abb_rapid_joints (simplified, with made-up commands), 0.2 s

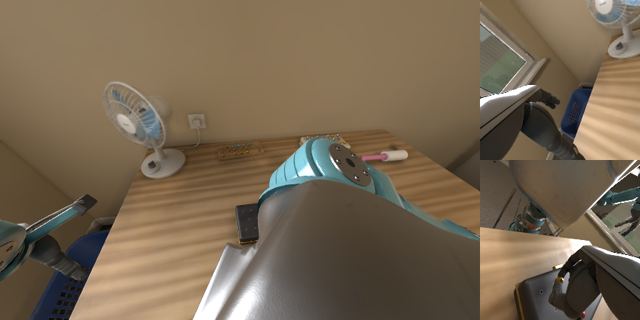R joints -55 7 64 131 97 -97 -98, 68 -378 59, 3 5 -100, 45 89 6, 2, tips 18 34 106, 18 58 108, 7 44 63. L joints 79 2 -66 107 34 -115 78, 471 -43 225, 0 0 -100, -100 0 0, 96, tips 15 12 123, 21 -106 124, 4 -106 125. Torso joints 251. Base. Head -68 42. Camera 123 -78 562, 28 -69 -67, -93 -38 0
T_ROB_R: MoveAbsJ [-54.9,6.9,63.8,130.6,96.7,-96.5,-97.6], v10, fine, tool0;
T_ROB_R: g_MoveTo 2.3;
T_ROB_R: Set_thumb [17.5,33.9,106.2];
T_ROB_R: Set_index [18.4,58.0,108.1];
T_ROB_R: Set_middle [6.6,44.3,63.1];
T_ROB_L: MoveAbsJ [79.1,2.1,-66.2,107.1,33.5,-115.3,78.1], v10, fine, tool0;
T_ROB_L: g_MoveTo 96.0;
T_ROB_L: Set_thumb [15.2,12.0,123.1];
T_ROB_L: Set_index [21.2,-105.6,124.2];
T_ROB_L: Set_middle [4.1,-106.2,125.3];
Set_torso [250.5];
Set_base [0.0,0.0,0.0];
Set_head [-67.8,41.8];

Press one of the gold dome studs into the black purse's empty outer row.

T_ROB_R: MoveAbsJ [-54.5,7.2,63.5,129.9,96.3,-96.4,-97.8], v20, fine, tool0;
T_ROB_R: g_MoveTo 0.0;
T_ROB_R: Set_thumb [17.9,39.7,104.0];
T_ROB_R: Set_index [19.4,52.5,105.3];
T_ROB_R: Set_middle [6.6,44.3,63.0];
Set_base [0.0,0.3,0.0];
Set_head [-67.6,41.9];
